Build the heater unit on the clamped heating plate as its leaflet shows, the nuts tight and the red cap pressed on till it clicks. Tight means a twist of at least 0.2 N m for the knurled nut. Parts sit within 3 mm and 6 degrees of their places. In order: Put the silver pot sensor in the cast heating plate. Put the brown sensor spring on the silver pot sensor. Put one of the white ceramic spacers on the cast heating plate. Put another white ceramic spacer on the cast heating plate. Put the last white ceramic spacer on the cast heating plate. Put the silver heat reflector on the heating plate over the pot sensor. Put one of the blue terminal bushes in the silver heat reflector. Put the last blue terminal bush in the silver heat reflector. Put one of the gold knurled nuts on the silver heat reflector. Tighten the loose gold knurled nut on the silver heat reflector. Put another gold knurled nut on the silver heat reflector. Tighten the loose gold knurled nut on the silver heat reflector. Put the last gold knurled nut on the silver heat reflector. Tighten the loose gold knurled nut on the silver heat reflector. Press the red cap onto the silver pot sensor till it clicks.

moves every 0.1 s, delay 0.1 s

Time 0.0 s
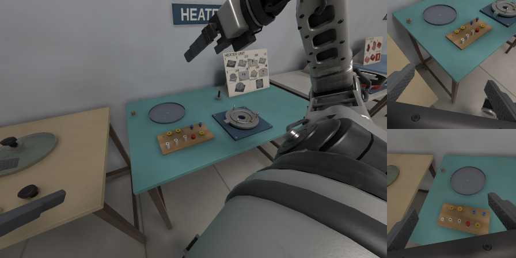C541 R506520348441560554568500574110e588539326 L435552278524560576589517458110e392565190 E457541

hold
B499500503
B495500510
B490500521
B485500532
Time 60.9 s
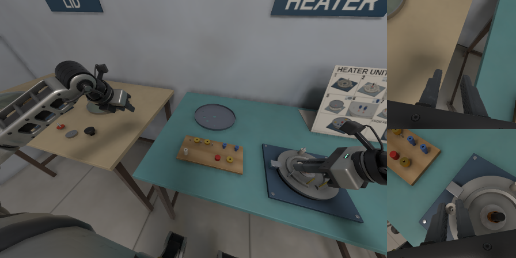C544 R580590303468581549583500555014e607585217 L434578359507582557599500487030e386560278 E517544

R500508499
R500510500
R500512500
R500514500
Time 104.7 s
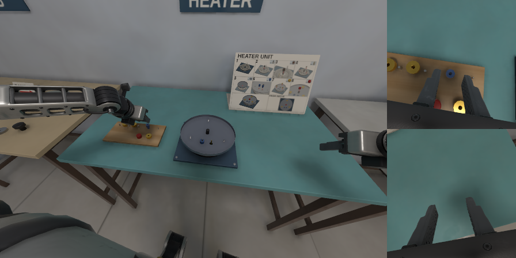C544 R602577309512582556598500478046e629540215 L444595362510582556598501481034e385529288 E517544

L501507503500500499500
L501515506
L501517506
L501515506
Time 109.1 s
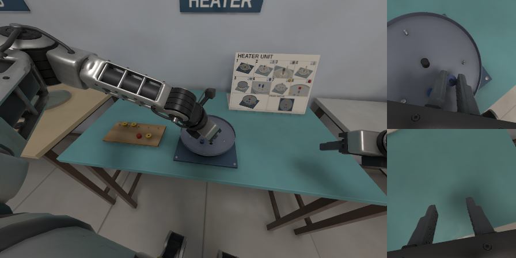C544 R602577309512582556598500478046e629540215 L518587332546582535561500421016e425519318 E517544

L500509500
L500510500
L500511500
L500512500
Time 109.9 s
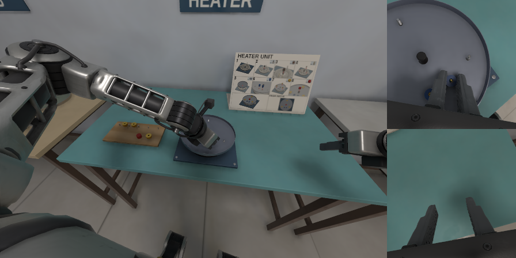C544 R602577309513582556598500478046e629540215 L518595332546582535561500421016e426525319 E517544

hold
hold
hold
hold
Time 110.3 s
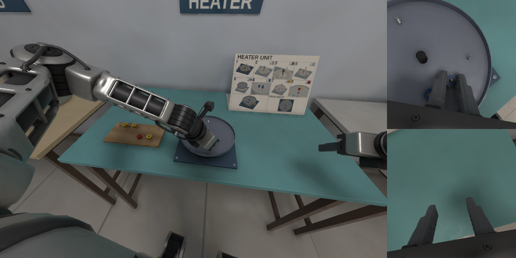C544 R602578309512582556598500478046e629540215 L518597332546582535561500421016e426526320 E517544

hold
hold
L500500500500500500515
L500500500500500500511
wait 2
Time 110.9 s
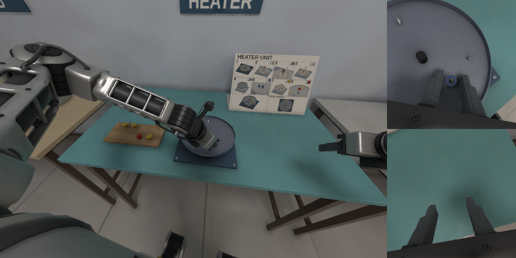C544 R602578309513582556598500478046e629540215 L518597332546582535561500421027e426526320 E517544

L500493500498498499500
L500480500496494497500
L497470501494489496500
L492469502492485495500
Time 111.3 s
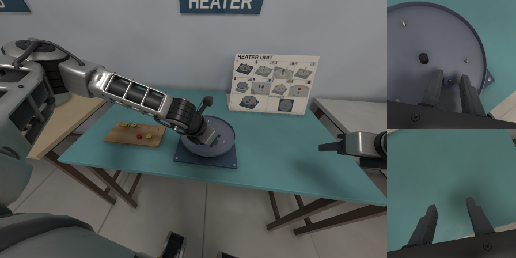C544 R602578309512582556598500478046e629540215 L518591332546582535566495425027e425524319 E517544

L479475505492480497503e483488492
L461484509493476501500e478486488
L449493511495474504504
L444500512496473505500
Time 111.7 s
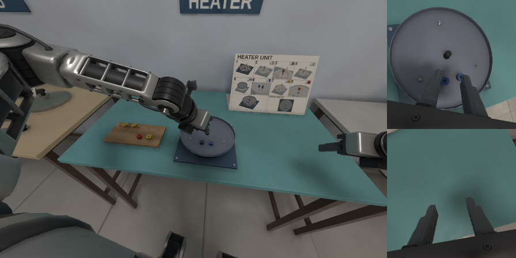C544 R602578309512582556598500478046e629540215 L506582335536585539586487450033e418519315 E517544

L443506512497473505500
L444512512497473504500e475505485
L445517511499472504505e480507487
L446520511501471505500e485509490
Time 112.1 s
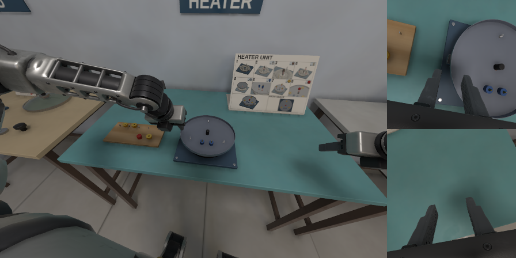C544 R602578309512582556598500478046e629540215 L485584339516588544598490483033e405520308 E517544

L447523510503472506503e487511492
L448524511504472505500e490511493
L454523509505476505500
L463519507504483505500
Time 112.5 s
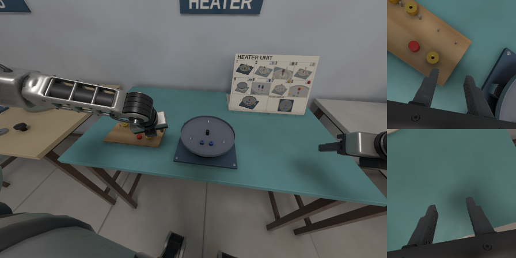C544 R602578309512582556598500478046e629540215 L459595344487586549595497530041e399525304 E517544

L476513504503491504500
L489506502
L497501501500499501504
hold
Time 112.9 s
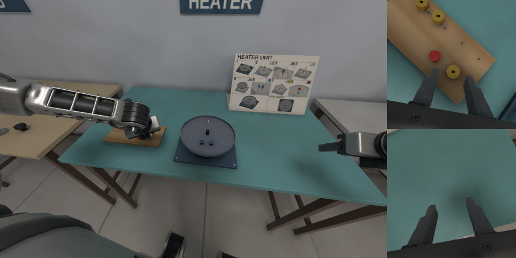C544 R602578309513582556598500478046e629540215 L450600345478584550591500541041e397528303 E517544

L501499500
hold
hold
hold
L501508504500501500492
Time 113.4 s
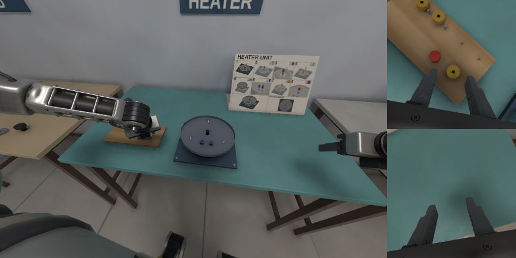C544 R602578309512582556598500478046e629540215 L450599345477584550591500542045e397528303 E517544

L501515508501501500500
L500517509
L499515507
L498512505
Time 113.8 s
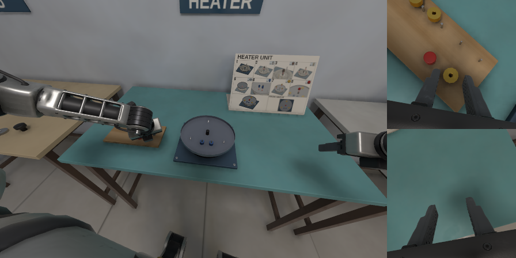C544 R602578309512582556598500478046e629540215 L450605348477583550591500541037e399530304 E517544

L498510504
L498507504
L499505502
hold
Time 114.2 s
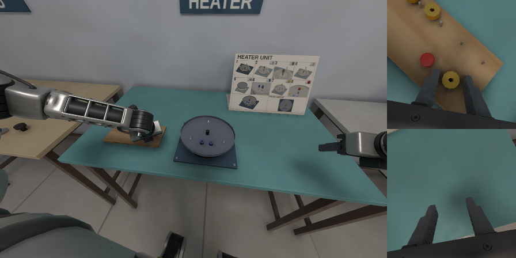C544 R602578309512582556598500478046e629540215 L450609350478583551591500541037e400531305 E517544

L500501500
L500500500500500500463
hold
hold
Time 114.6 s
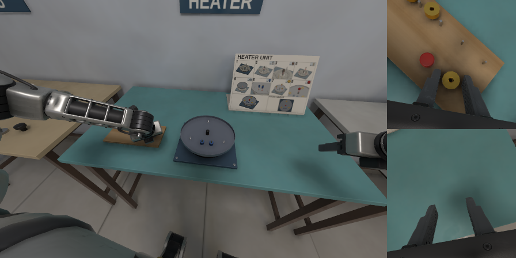C544 R602578309512582556598500478046e629540215 L450610350478583551591500541035e400532305 E517544

hold
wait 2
L500486501
L503473501e497487497
L514468503500504500500
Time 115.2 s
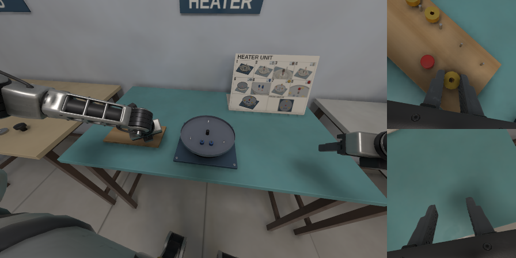C544 R602578309512582556598500478046e629540215 L450606350478583551591500541023e399531305 E517544

L526470505500509500500
L539473509500513500500
L548475511500516500500
L553477511500517500500e530485518
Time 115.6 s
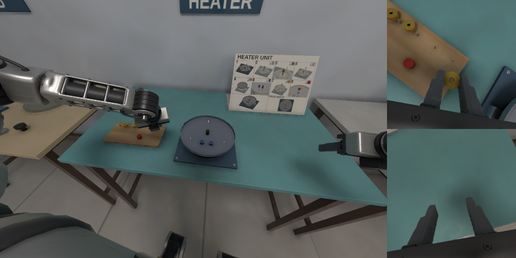C544 R602578309513582556598500478046e629540215 L463593353485583553596500527023e403525307 E517544

L554479511500518500500e532485517
L555484512500518500500e533490516
L556489512500518500500e535494515
L557496512500517499500e537498514
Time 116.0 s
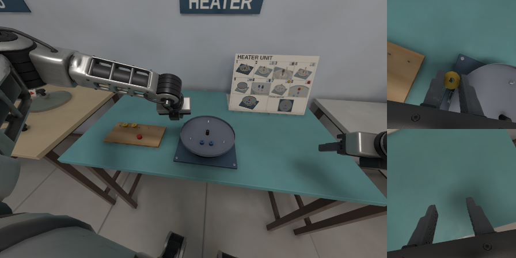C544 R602578309513582556598500478046e629540215 L486585359499584555600500501023e417520315 E517544

L557500511500517499500e537501512
L555503511501517499500e537503510
L550506510501515500500e534507508
L534513507500511500500e526511506
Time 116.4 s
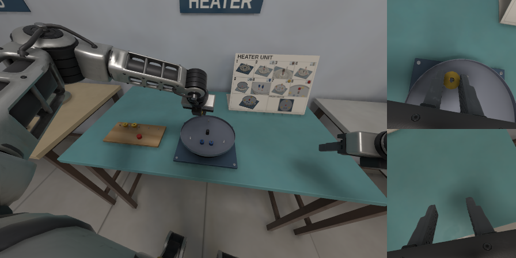C544 R602578309513582556598500478046e629540215 L511585364513583554597500476023e433519320 E517544

L518519503500506499500e513511503
L506514501e504507501
Le502504501
hold
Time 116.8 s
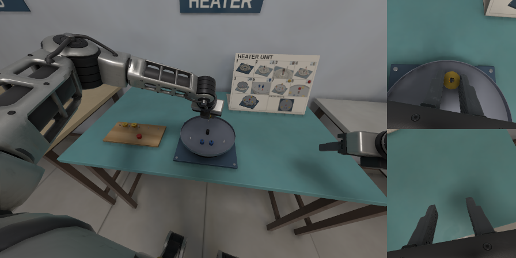C544 R602578309513582556598500478046e629540215 L518591365518583552595500468023e441523322 E517544

hold
hold
hold
L499502501
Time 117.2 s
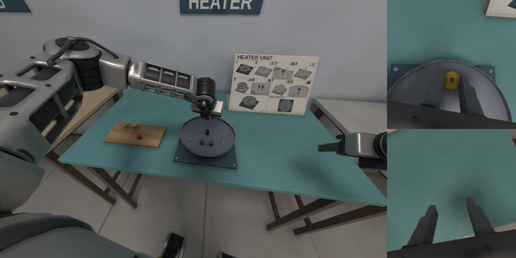C544 R602579309512582556598500478046e629541215 L518592365518583552595500468023e441524322 E517544

L499504502
L499507501
L500508500
L500507500
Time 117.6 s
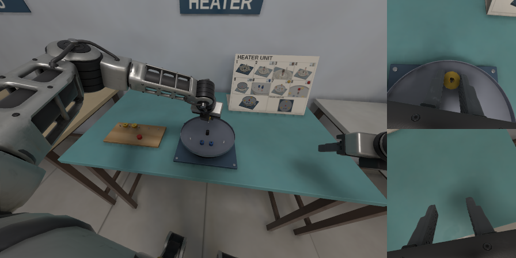C544 R602578309512582556598500478046e629540215 L518594365518583552595500468023e441525322 E517544

L500506500
L500506500
L500505500
L500503500
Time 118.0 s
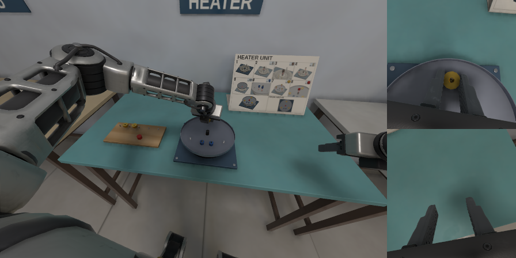C544 R602578309513582556598500478046e629540215 L518596365518583552595500468023e441527323 E517544

L499501500
hold
hold
L500501500500500500514
L500501500500500500511
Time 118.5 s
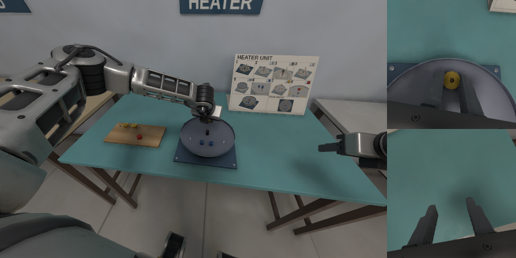C544 R602578309512582556598500478046e629540215 L518597365518583552595500468023e441527323 E517544

hold
L500500500
L499501500495500503500
L499502500485500506500
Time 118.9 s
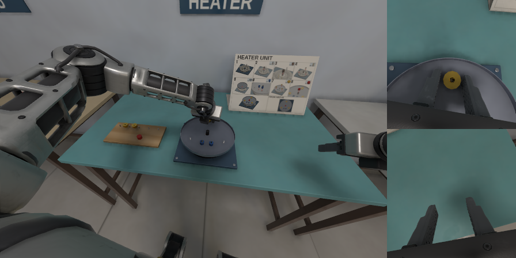C544 R602578309512582556598500478046e629540215 L517597365517584552595500468034e441527323 E517544

L500501500477491505500
L500501499473476500500
L500502498472463498500
L500502498473454501500
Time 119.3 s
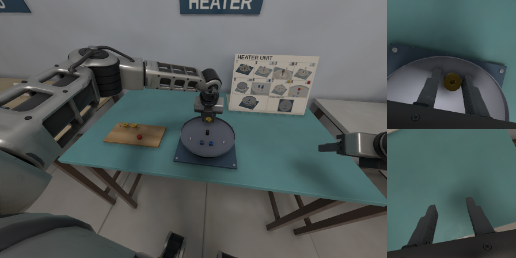C544 R602578309513582556598500478046e629540215 L517598365506597522600495492034e448528323 E517544

L501501498480451501500
L501501498491450500500
L499500500498454500500
L499500500500462501500
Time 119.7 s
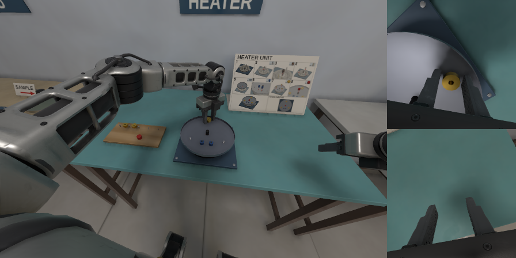C544 R602578309513582556598500478046e629541215 L517598364500600500579500561034e460532322 E517544

L500500501500474501480
hold
L500500501501498500500
hold
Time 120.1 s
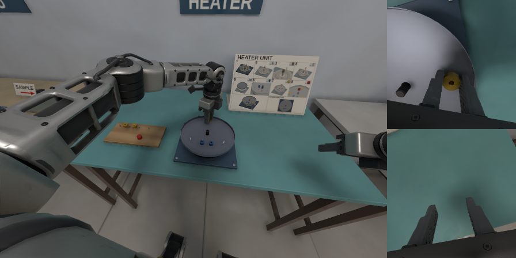C544 R602578309512582556598500478046e629540215 L517598364499600499557501582025e461532322 E517544

L500500501500512500500
L500500501500534500500
L500500501500549499500
L500500501500554499500
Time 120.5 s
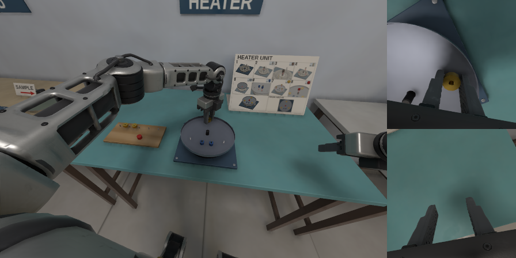C544 R602578309513582556598500478046e629540215 L517598364499600500580501560025e461532322 E517544

L500500501500555500500
L500500501500555500500
L500500501500554499500
L500500501500554499500
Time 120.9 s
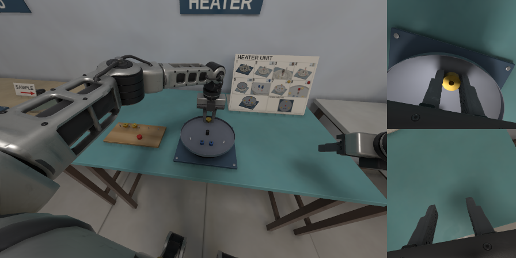C544 R602578309513582556598500478046e629540215 L517598364499600500599501483025e460533322 E517544

L499500501500555500500
L500500500500555500500
L500500500499554500500
L500500500499554500500
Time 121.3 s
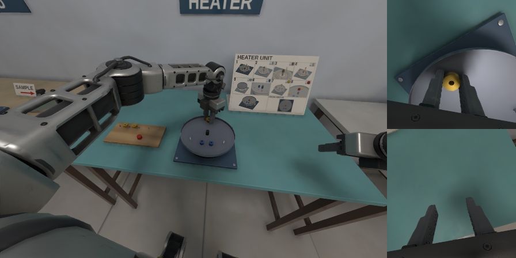C544 R602578309512582556598500478046e629540215 L517599364499600500563501423025e460534322 E517544

L499500501499555500500
L499500501499555500500
L499500501499554500500
L499500500499554500500
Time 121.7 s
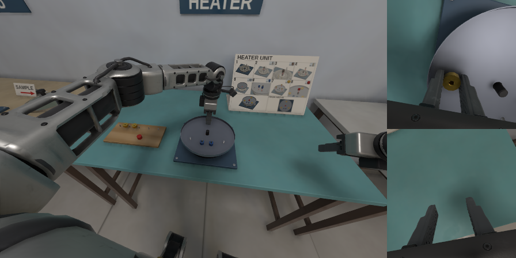C544 R602578309512582556598500478046e629540215 L517599364499600500477500403025e460534322 E517544

L499500500499554500500
L499500501499554500500
L499500501499555500500
L499500501500555500500
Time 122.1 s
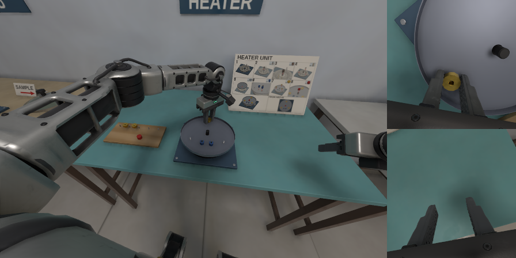C544 R602578309512582556598500478046e629540215 L517599364500600500414500450025e460535322 E517544

L499500501500554500500
L499499501500554500500
L500499501500554500500
L500499501500555500500
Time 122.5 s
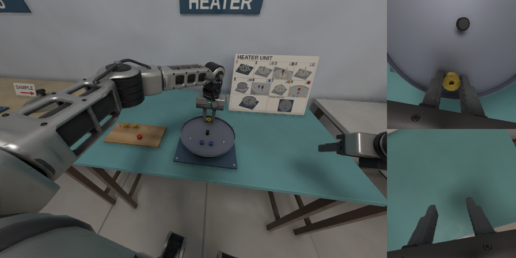C544 R602578309512582556598500478046e629540215 L517599364500600500404500528025e459535322 E517544

L500499501500543500500
L499499501500521500500
hold
hold
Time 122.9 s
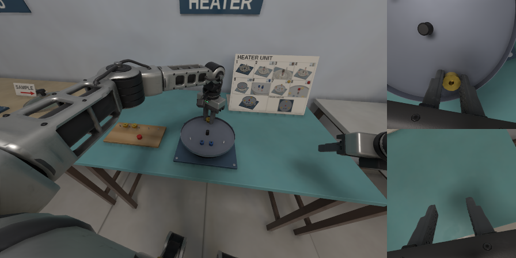C544 R602578309512582556598500478046e629540215 L517599364500600500429500571025e459535322 E517544

L500499501500499500515
L500499501500499500509
hold
L500500499
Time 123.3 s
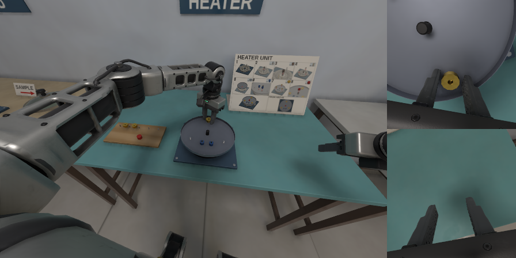C544 R602578309513582556598500478046e629540215 L517598365500600500429500570034e460535322 E517544

L500500499500496500500
L500500500500478500500
L500500500500459500500
L500500500500450500500e502496501
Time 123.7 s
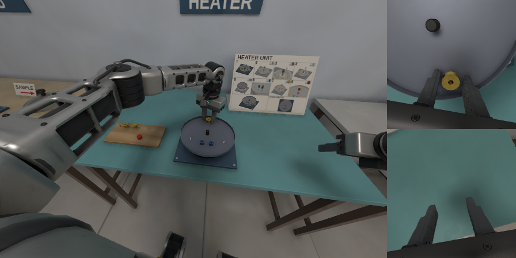C544 R602578309512582556598500478046e629540215 L517598365500600500415500553034e460535322 E517544

L500500500500448500500
L500500500500447500500
L500500500500447500500
L500500500500448500500
